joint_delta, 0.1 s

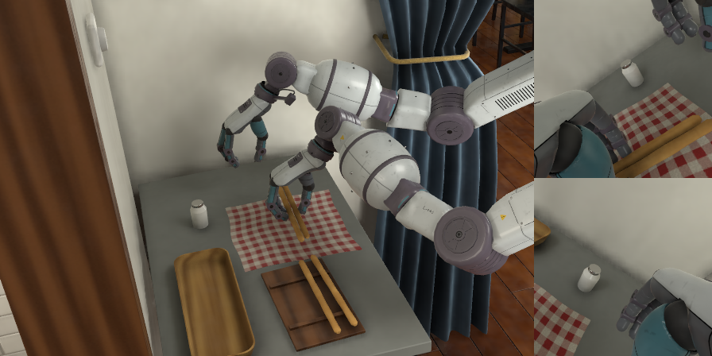R joints 63 18 -7 66 30 -77 -16, 922 -330 968, 0 0 -100, 96 27 0, 39, tips 22 28 153, 30 88 155, 6 88 154. L joints 68 -1 -59 73 7 -90 70, 798 -173 907, 2 1 -100, -96 -28 -2, 27, tips 21 -33 153, 30 -80 155, 6 -80 155. Torso joints 526. Base. Camera 653 1311 1912, 11 -85 -52, -99 -8 -9

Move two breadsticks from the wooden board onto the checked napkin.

Rt500501500i500500500m500500500 L500498499500498502503485t501490498i500506499m500504499
